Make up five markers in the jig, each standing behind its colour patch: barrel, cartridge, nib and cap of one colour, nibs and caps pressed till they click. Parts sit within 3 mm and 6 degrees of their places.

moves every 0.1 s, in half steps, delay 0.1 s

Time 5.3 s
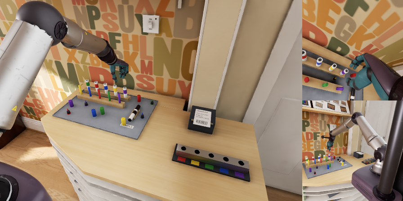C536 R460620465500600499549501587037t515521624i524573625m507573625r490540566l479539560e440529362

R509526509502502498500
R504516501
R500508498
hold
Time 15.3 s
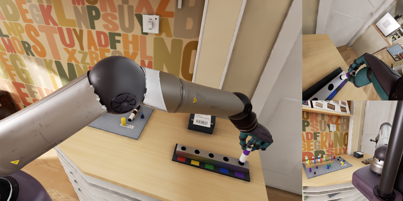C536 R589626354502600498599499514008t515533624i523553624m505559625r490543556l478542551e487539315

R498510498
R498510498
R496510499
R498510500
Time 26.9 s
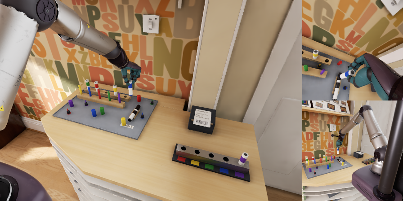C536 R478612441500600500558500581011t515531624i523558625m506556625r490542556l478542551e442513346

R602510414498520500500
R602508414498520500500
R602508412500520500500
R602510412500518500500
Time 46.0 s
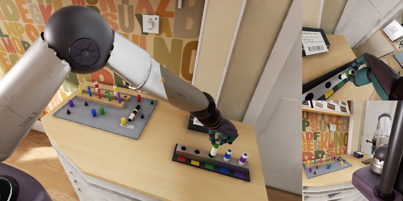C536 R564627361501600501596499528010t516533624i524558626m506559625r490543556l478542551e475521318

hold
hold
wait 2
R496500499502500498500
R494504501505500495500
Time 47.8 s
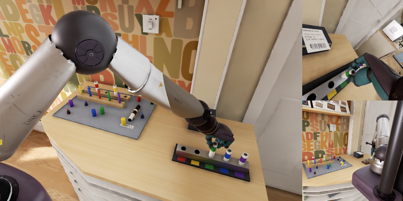C536 R563633361503600502596496527010t515533624i524558626m506560625r490543556l478542551e476524322

R498510500
R498512498
R498512498
R498512498
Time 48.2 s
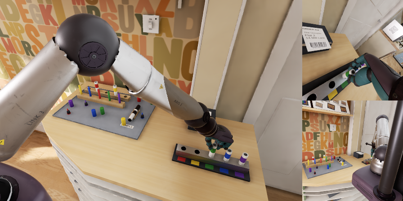C536 R563636362503600502596496527010t515533624i524558626m506560625r490543556l478542551e476525323

R496510499
R496510499
hold
R498502498
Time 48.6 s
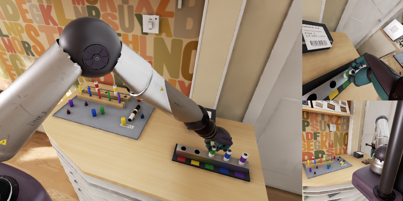C536 R563638362503600503596496527010t515533624i524558626m506560625r490543556l478542551e476526324

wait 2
R498498498t502510497i499494498m500495498
R498492498t499500500i500499500m500499500
R498476498t500498500i500502500m500502500
R496458501t500496500i500504500m500505500
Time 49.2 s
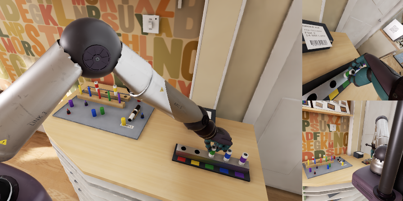C536 R563638361503600502596496527012t515532625i524559626m506560625r490543556l478542551e477526324

R482440516500496500500t501491499i501512499m500511499r500499502l500499501
R461438533500492500500t501488499i499515499m500514499r500496503l501497503
R438450559500486500500t500492500i499511500m500509500r500499505l501498505
R418472576500482500500i499504500m500503500r500499504
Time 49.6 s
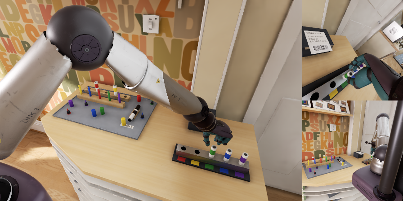C536 R560629364503600503596496529031t515524624i524569625m506570625r490542557l478540552e473521322

R406488589500480500500r500500506l500500502
R402496590498480500500m500499500r500499505l500501503
R402498590498480500500
R402500590498480502500r500500502l500500503
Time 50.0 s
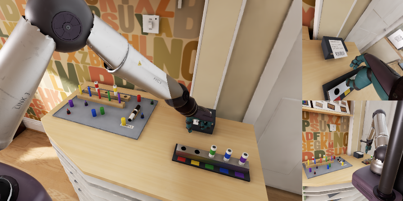C536 R545626379503600503592496540038t515520624i523574625m506574625r490540564l478539556e464516329

R402498590500480502500
R402498588500478502500
R402498590500478500500
R402500590500478500500e459500535
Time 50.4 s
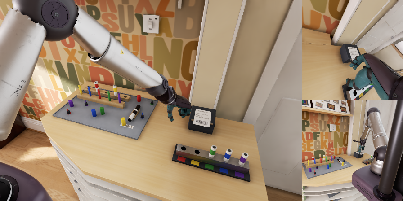C536 R528626396502600502586497551038t515520624i523574625m506573625r490540566l478539559e455514337

R402500590500480500500
R404500589500480502500
R404498591500480502500
R404498591500478500500
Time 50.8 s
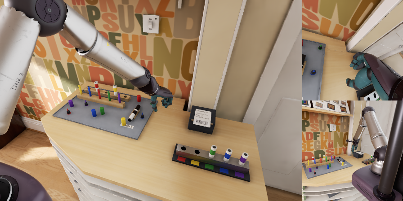C536 R509626415501600502577498563038t515520624i523574625m506573625r490540566l478539559e446514345

R404498591500478500500
R402500590500480500500
R404498591500480500500
R404500589498480500500
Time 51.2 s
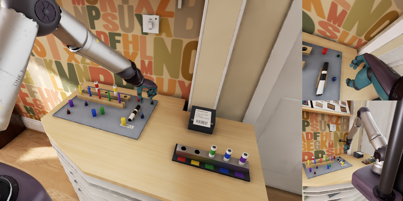C536 R494626430501600502569498572038t515520624i523574625m506573625r490540566l478539559e441516350

R404498589500478500500
R404498589500478502500
R404498589500480502500e488534533
R404498591500480502500e489540537
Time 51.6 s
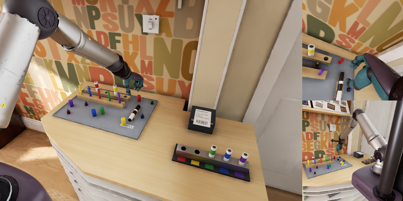C536 R477626446501600501559499581038t515520624i523574625m506573625r490540566l478539559e436520356

R404498591500480500500e485544538
R406500589500480500500
R415502578500482500500
R429506566502484500500
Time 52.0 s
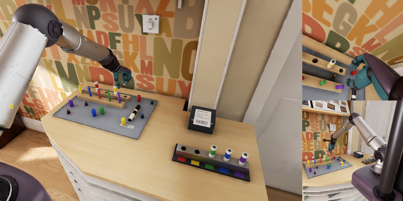C536 R459626463500600500549500587038t515520624i523574625m506573625r490540566l478539559e433528363

R448512548502488500500
R466520530502492500500
R482518516
R493514505
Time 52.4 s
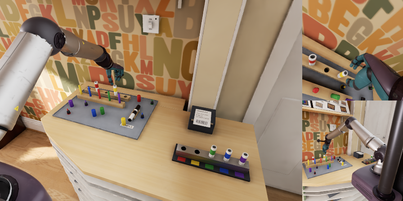C536 R449628473500600500542500591038t515520624i523574625m506573625r490540566l478539559e431535368

R500508500
hold
hold
hold
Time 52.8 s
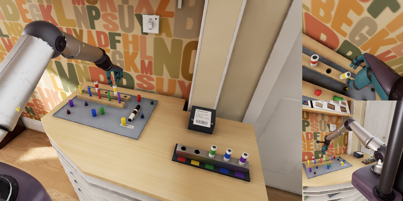C536 R448631474500600501541499591038t515520624i523574625m506573625r490540566l478539559e430537369

hold
hold
R502498496
R505498495
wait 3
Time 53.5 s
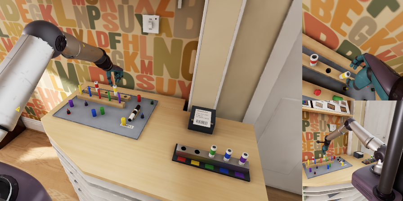C536 R448631474500600501541499591038t515520624i523574625m506573625r490540566l478539559e431537369

R500510498
R502524498
R502536498
R502538496
R501532496
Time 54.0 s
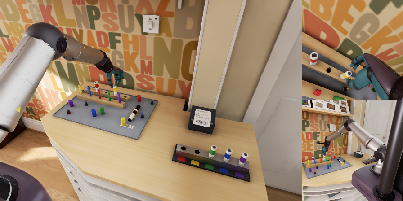C536 R449634474500600501541499591038t515520624i523574625m506573625r490540566l478539559e431539370

R501520496
R500510498
hold
hold
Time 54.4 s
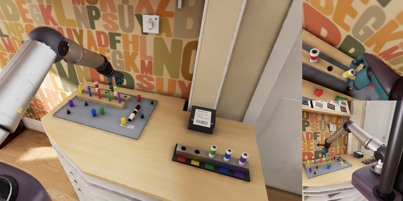C536 R449639474500600501541499591038t515520624i523574625m506573625r490540566l478539559e430542372

hold
Rt500505500i500496500m500496501
hold
Rt500505500i500496500m500495500
Rt500505500i500496500m500494500
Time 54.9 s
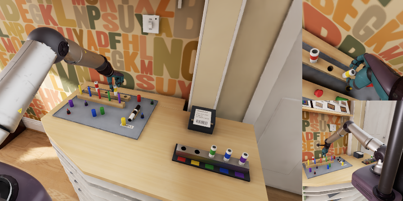C536 R449639474500600501541499591032t515523624i523571625m506570626r490540566l478539559e430542372

Rt500504500i500496500m500494500
Rt500504500i500495500m500495500
Rt500504500i500495500m500494500
Rt500504500i500495500m500494500
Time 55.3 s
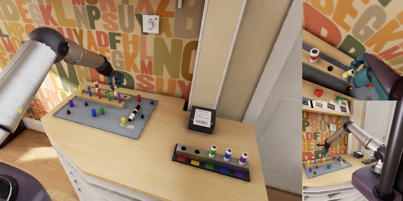C536 R449639474500600501541499591020t515529624i523565625m506563626r490540566l478539559e430542372

Rt500504500i500495500m500494500
Ri500495500m500497500
R500496498t500500499i500495500m500500499
R501490496t500507498i500498499m500496498
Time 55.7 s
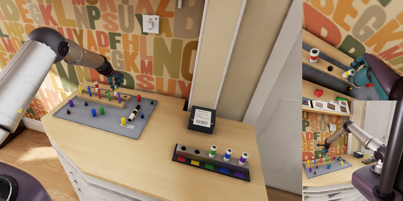C536 R449639474500600501541499591014t515531625i524560626m506559626r490540566l478539559e430542372

R501478496t501515496i499496498m500493497r500500498l501500498
R502458496t502517495i499495498m500492497r500500497
R505442495i499494498l501501497
R519430480500504500500r500500497
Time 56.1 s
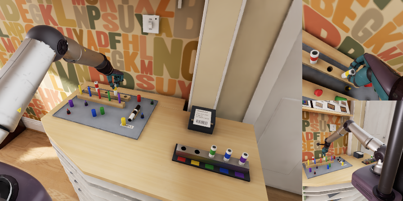C536 R449635474500600501541499591011t516533624i524560626m506558626r490540564l479539557e430538370

R537432460500508500500i498492497m499492496r500500497l501500498
R563448435500514500500t500514495m499491496r500500497l500500498
R579472415500518502500
R589490405498522502500m500492497r500500497l500500498
